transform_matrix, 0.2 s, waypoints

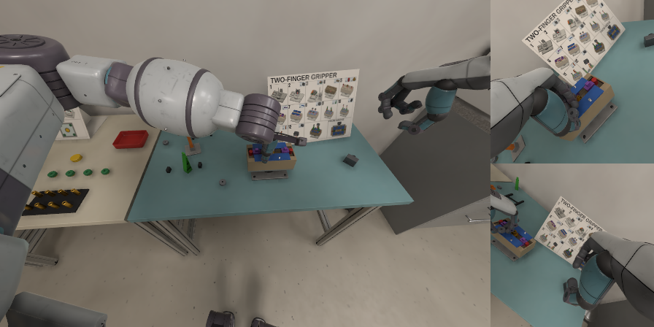R 615 -298 299, 0 0 -100, 90 43 0, 13, tips 24 34 133, 26 82 135, 9 54 93. L 604 12 132, 1 1 -100, -100 7 -1, 21, tips 22 -35 153, 33 -76 155, 9 -77 154. Base. Head 11 51. Camera 204 13 559, 62 12 -77, 18 -98 0
right matrix: -0.430 0.903 0.004 0.615 0.903 0.430 -0.002 -0.298 -0.004 0.002 -1.000 0.299; gripper: 0.013; thumb: 0.024 0.034 0.133; index: 0.026 0.082 0.135; middle: 0.009 0.054 0.093
left matrix: -0.073 -0.997 0.010 0.604 -0.997 0.073 0.010 0.012 -0.010 -0.009 -1.000 0.132; gripper: 0.021; thumb: 0.022 -0.035 0.153; index: 0.033 -0.076 0.155; middle: 0.009 -0.077 0.154
base: 0.000 0.000 0.000
head: 0.185 0.885

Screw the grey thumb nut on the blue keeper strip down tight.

right matrix: -0.428 0.904 -0.002 0.614 0.904 0.428 -0.007 -0.297 -0.005 -0.005 -1.000 0.300; gripper: 0.014; index: 0.025 0.082 0.135
left matrix: -0.491 -0.871 0.012 0.603 -0.871 0.491 -0.008 0.014 0.001 -0.015 -1.000 0.133; gripper: 0.003; thumb: 0.023 -0.057 0.147; index: 0.032 -0.068 0.152; middle: 0.008 -0.065 0.150
base: 0.000 -0.001 0.000
